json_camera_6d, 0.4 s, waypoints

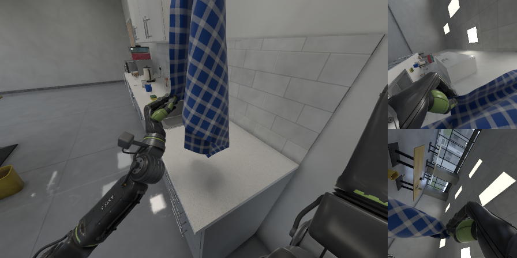R 28 -426 169, -53 -31 79, -84 7 -54, 0, tips 16 40 125, 21 49 125, 6 48 126, -13 47 122, -27 49 109. L -68 -100 406, 65 -72 25, 73 49 -47, 0, tips 14 -40 124, 22 -50 126, 5 -47 125, -12 -47 122, -28 -49 110. Head -28 33. Camera 525, 0 -84 -55
{"right": {"position": [0.028, -0.426, 0.169], "rotation": [-0.112, 0.948, 0.298, -0.839, 0.070, -0.539], "gripper": 0.000, "thumb": [0.016, 0.040, 0.125], "index": [0.021, 0.049, 0.125], "middle": [0.006, 0.048, 0.126], "ring": [-0.013, 0.047, 0.122], "little": [-0.027, 0.049, 0.109]}, "left": {"position": [-0.068, -0.100, 0.406], "rotation": [-0.213, -0.485, -0.848, 0.733, 0.495, -0.467], "gripper": 0.000, "thumb": [0.014, -0.040, 0.124], "index": [0.022, -0.050, 0.126], "middle": [0.005, -0.047, 0.125], "ring": [-0.012, -0.047, 0.122], "little": [-0.028, -0.049, 0.110]}, "head": [-0.488, 0.577]}

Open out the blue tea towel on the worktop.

{"right": {"position": [0.077, -0.443, 0.201], "rotation": [-0.327, 0.924, 0.200, -0.836, -0.184, -0.517], "gripper": 0.000, "thumb": [0.020, 0.077, 0.104], "index": [0.019, 0.028, 0.115], "middle": [0.005, 0.037, 0.119], "ring": [-0.013, 0.047, 0.122], "little": [-0.028, 0.049, 0.109]}, "left": {"position": [-0.073, -0.135, 0.381], "rotation": [0.023, -0.505, -0.863, 0.735, 0.594, -0.327], "gripper": 0.000, "thumb": [0.020, -0.078, 0.103], "index": [0.018, -0.028, 0.114], "middle": [0.005, -0.037, 0.120], "ring": [-0.012, -0.047, 0.122], "little": [-0.027, -0.049, 0.110]}, "head": [-0.488, 0.579]}
